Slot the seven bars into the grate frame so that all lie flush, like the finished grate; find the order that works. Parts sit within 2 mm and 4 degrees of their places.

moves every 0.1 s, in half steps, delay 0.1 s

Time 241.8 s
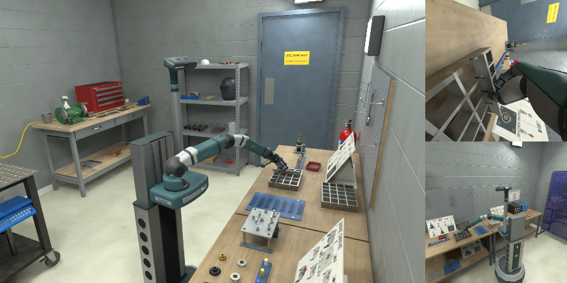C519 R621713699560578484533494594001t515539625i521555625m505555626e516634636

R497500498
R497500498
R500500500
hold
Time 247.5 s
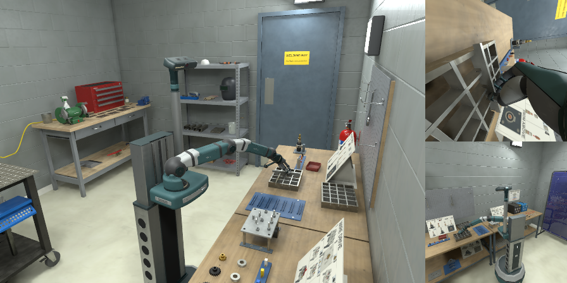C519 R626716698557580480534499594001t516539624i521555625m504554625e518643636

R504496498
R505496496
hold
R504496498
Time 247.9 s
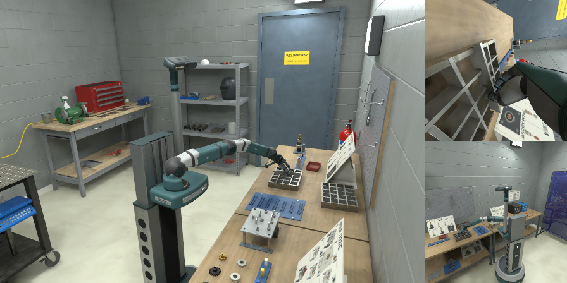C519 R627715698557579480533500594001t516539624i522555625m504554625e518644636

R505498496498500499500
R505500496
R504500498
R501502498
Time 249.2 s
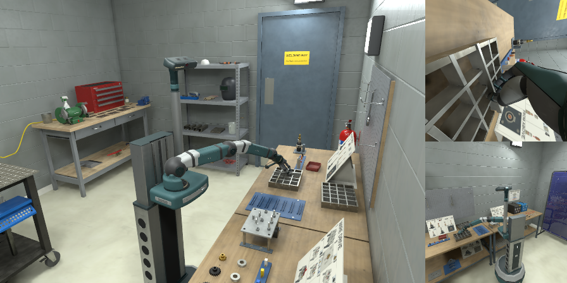C519 R627717697558579479533501594001t516539624i522555625m504554625e519647636

R500506500499500502500
R500506500
R501508498500502503500
R501506498499502504500
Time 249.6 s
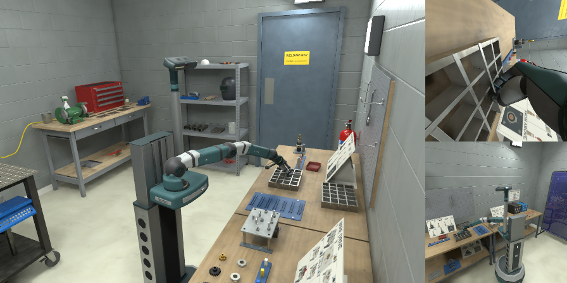C519 R628719697557579479533501594001t516539624i522555625m504554625e519649636

R501506498499502504500
hold
hold
R500504497t501513496i499492497m500495498
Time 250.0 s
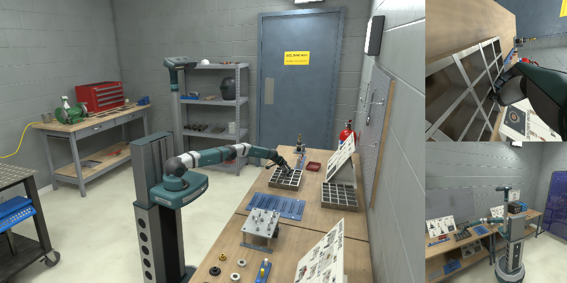C519 R628719697555581478534502594001t516538624i521554625m504554625e519653636

Rt500504499i500497499m500498499
Rt500499500i500501500m500501500
Rt500497500i500503500m500503500
Rt500496500i500505500m500505500
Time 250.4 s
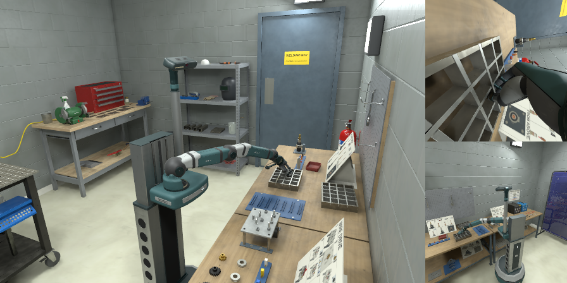C519 R628719697555581478534502594003t516537624i521555625m504554625e519653636

hold
Rt500499500
Ri501503500
Ri501503500m500502500
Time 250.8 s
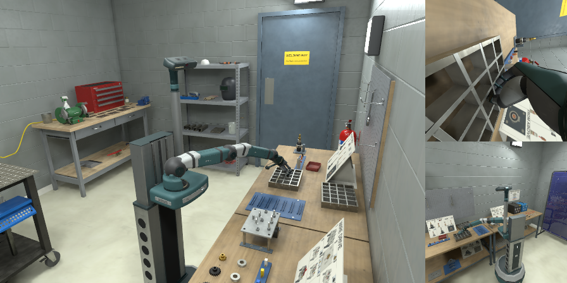C519 R628720697555581478534502594009t515534624i521558625m504558625e519653636

Rm500502501
R500500500i501504501m500502501
R499488502m500502501
R499470502
R496448502
R492434501m500501500
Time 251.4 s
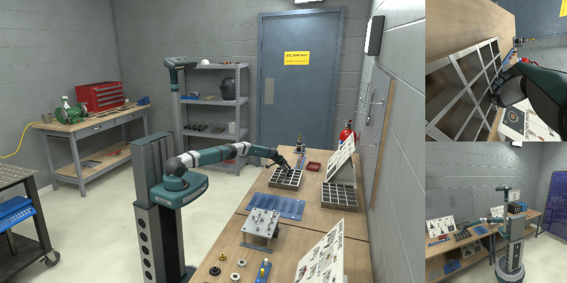C519 R628717697555581478534502594012t515534624i522561625m504560625e519650636

R478426509500498500500t500499500i499499500
R461422518500496500500
R449424521500494500500
R444430520500494500500
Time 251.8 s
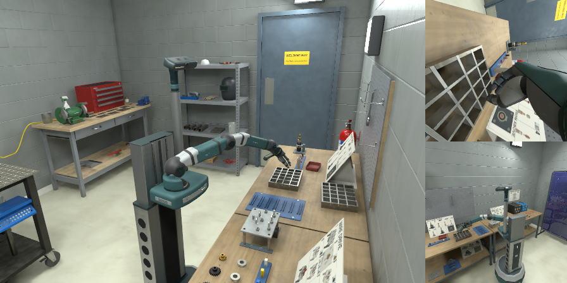C519 R623702700556581480532502595012t515534624i521561625m504561626e516633636

R450442520499494502500
R462456517499494502500
R480476510
R492492504
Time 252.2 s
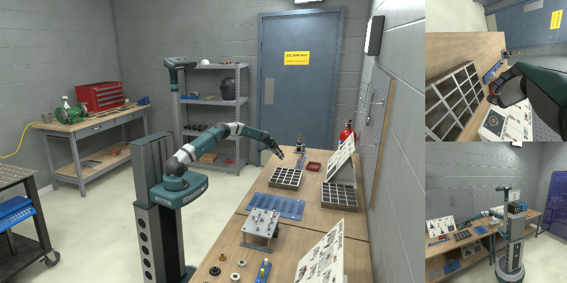C519 R613689704557581482528502596013t515533624i521561625m504561626e509618636

hold
hold
hold
hold
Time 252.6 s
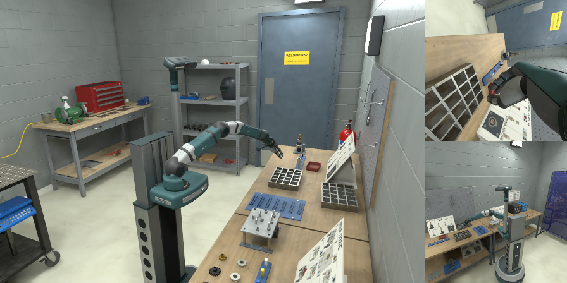C519 R612688704556581482527502596013t515533624i521561625m504561626e509617636

hold
hold
hold
hold
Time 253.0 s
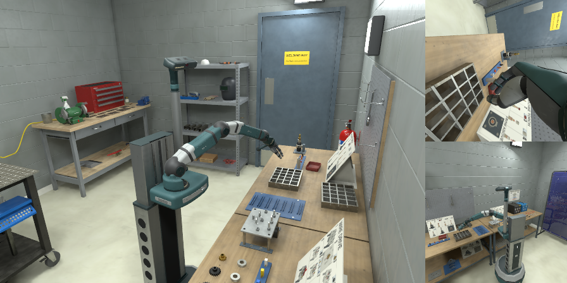C519 R612688704556581482527502596013t515533624i521561625m504561626e509617636

done
